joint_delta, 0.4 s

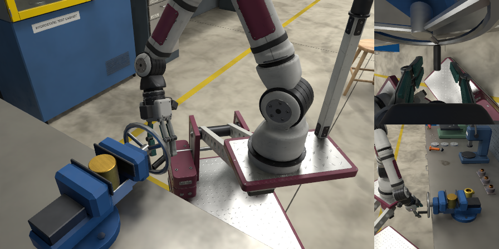R joints 134 24 22 130 27 45 -85, 269 -340 899, 51 3 -86, -65 -64 -41, 60. Torso joints 355. Camera 959 -384 1491, -80 14 -59, 17 98 0

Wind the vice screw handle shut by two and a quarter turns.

R553433476448463639495500
